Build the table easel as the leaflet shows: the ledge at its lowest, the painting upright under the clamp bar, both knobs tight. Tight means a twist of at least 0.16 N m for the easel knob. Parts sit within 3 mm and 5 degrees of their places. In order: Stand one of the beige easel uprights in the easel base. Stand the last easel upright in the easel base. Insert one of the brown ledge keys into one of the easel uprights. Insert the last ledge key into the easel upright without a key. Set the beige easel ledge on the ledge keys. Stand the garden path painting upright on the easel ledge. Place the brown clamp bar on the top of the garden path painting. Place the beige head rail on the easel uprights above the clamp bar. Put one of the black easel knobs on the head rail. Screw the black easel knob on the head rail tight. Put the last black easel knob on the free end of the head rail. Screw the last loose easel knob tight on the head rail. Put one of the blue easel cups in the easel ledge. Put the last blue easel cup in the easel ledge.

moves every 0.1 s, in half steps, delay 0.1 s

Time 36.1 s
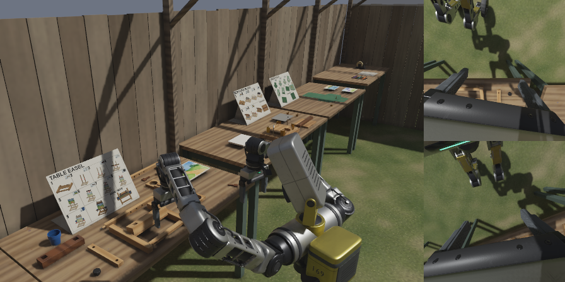C522 R540681550500600499423499436110e584659597 L465675504500600500423500436110e496649445

hold
B503500498
B509500494
B519500488
B528500482
B537499477
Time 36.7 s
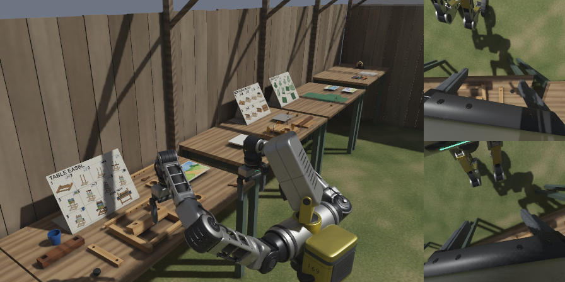C522 R538681556500600499422499438110e583659600 L462675511500600500421500438110e492649450

B545499472
L500500503 B551498467
B557498464
R501500501 L500500503 B561498461
B564498459
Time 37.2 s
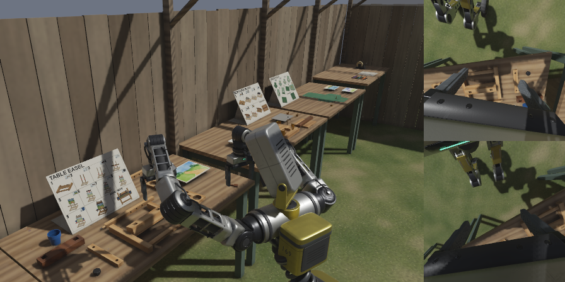C522 R528681584500600499415499448110e578659622 L447675550500600500414500448110e471649483

B566497457
B567497457
B566497458
B564498459
B561498461
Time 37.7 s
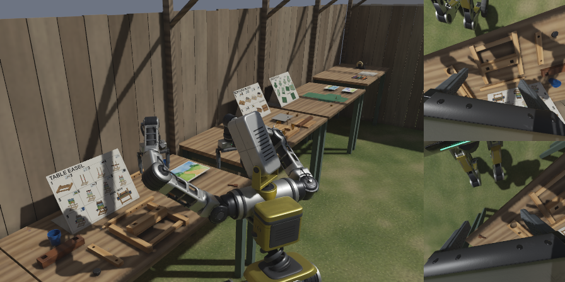C522 R520681625500600499407499463110e577659653 L435676604500600499407500463110e448649533

B557498464
B551498467
B544499471
B536499476
B528499482
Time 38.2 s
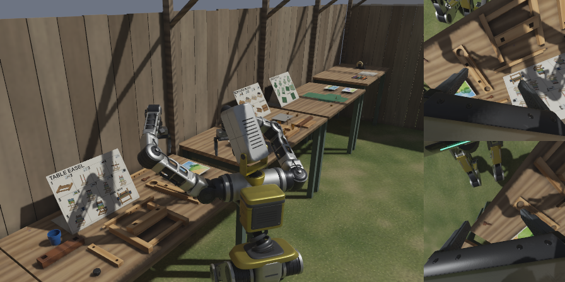C522 R519681656499600499403499475110e579659678 L432676647500600499403500475110e435649578

L501498496 B519500488
B510500494
L499500496 B503500500
B499500506
B499500513
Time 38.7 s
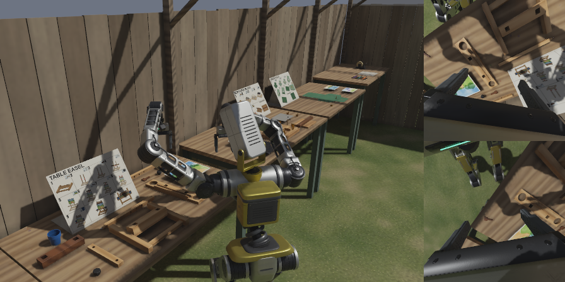C522 R520681664499600499403499478110e580659686 L432675656500600499402500478110e433649591

B500500520
B501500527
R497500500 B501500534
L499500499 B500500540
B500500545
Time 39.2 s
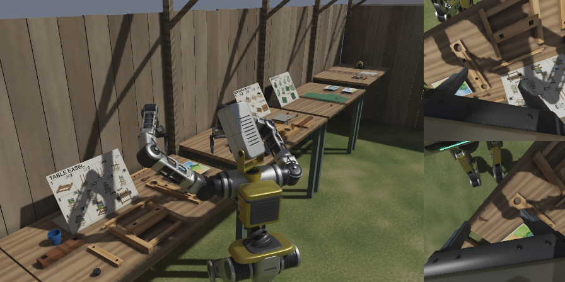C522 R513681661499600499405499468110e572659688 L427675644500600500405500468110e434649580

B500500551
B500500557
B500500561
B500500565
L501500499 B500500570
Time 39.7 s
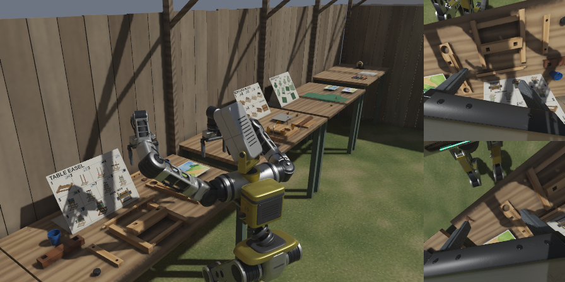C522 R501681652500600499414499448110e554659692 L420675618500600500414500449110e440649558

B500500573
B500500576
B500500578
B500500580
L499500499 B500500581
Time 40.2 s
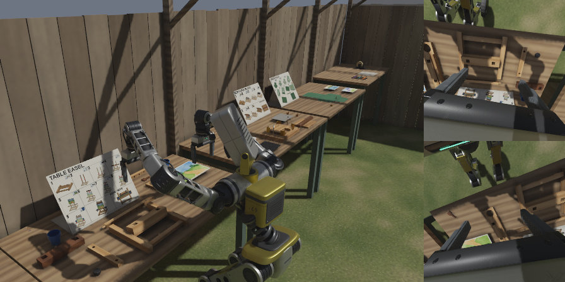C522 R487681636500600499433499426110e527659690 L420675580500600500433500426110e457649529

B500500582
B500500582
R501500499 B500500581
B500500580
B500500578
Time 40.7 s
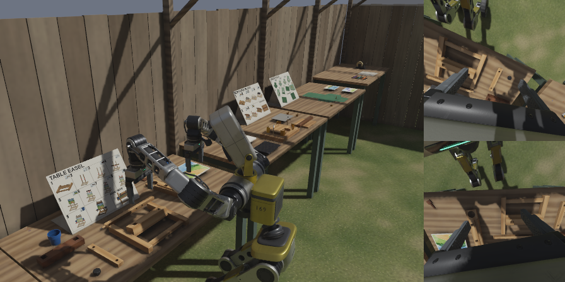C522 R479681616500600499460499408110e500659679 L433675541500600500459500409110e483650504

B500500576
B500500573
B500500570
B500500566
B500500561
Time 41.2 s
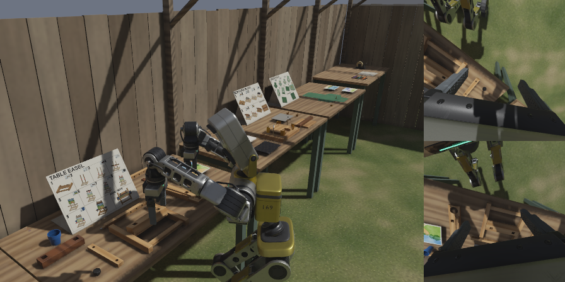C522 R477681596500600499487499401110e479659662 L454675511500600500487500401110e513650490

L499500501 B500500556
B500500552
R499500501 B500500546
B500500540
B500500534
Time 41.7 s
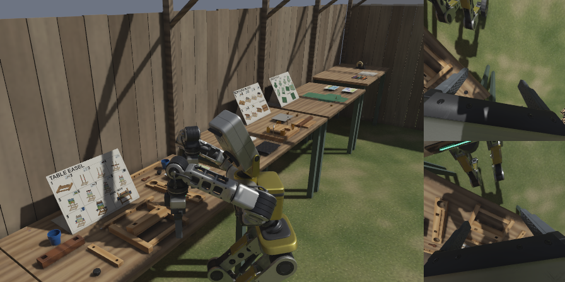C522 R479681582501600499508499400110e467659646 L473675494500600500507500400110e537649485

L499500501 B500500527
B500500520
B500500513
L499500501 B500500507
hold
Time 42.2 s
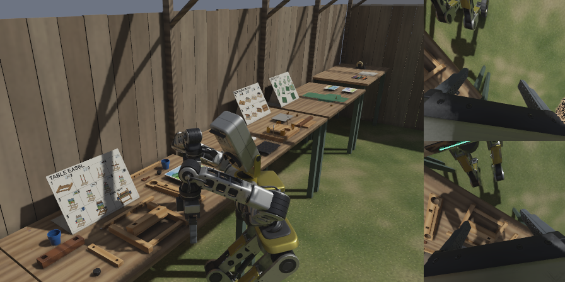C522 R481681576501600499516499401110e463659638 L482675489500600500515500401110e548649485

hold
hold
hold
R486508500500498500460e499498510
R467520499499496499460e497496523
R436536499497494497460e498494537
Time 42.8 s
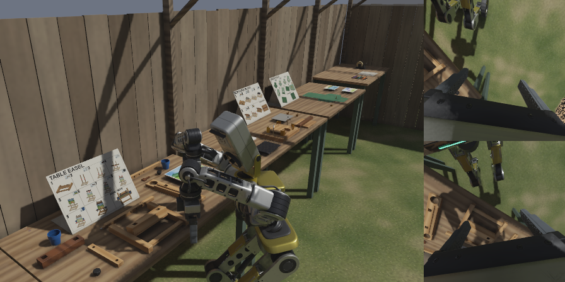C522 R479682576501600499517499401099e462659639 L482675489500600500515500401110e548649485

R411550499496490496480e498494542
R398556501494488494500e490510533
R393558501496488496500e480532517
R393560507494488497500e475546509
R395562515496486499500e476550510
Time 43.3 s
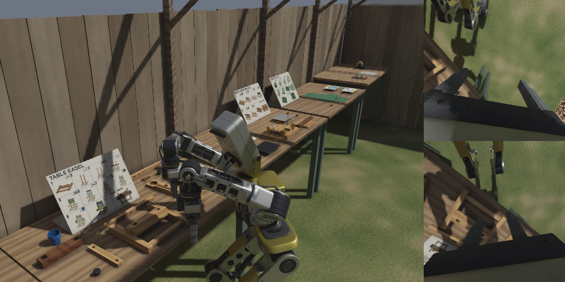C522 R455695576505600496526495403050e460661647 L482675489500600500515500401110e548649485

R398560529496482499500e479546516
R403556542497480500500
R410554557499478501500
R417554570500476503500
R424548580501476504500
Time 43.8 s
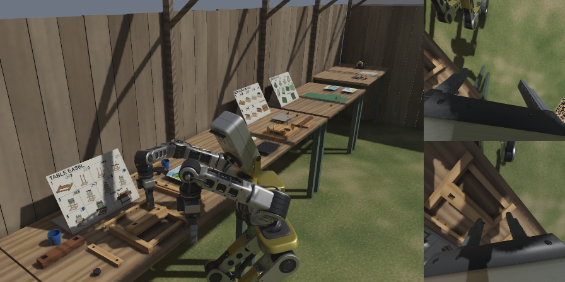C522 R428712586508600494542491410050e454674652 L482675489500600500515500401110e548649485

R430544586503474506500
R434540593503472506500e500518548
R439538597503472506500e505516549
R440538595501472504500e505520544
R439540594501474504500e503522537
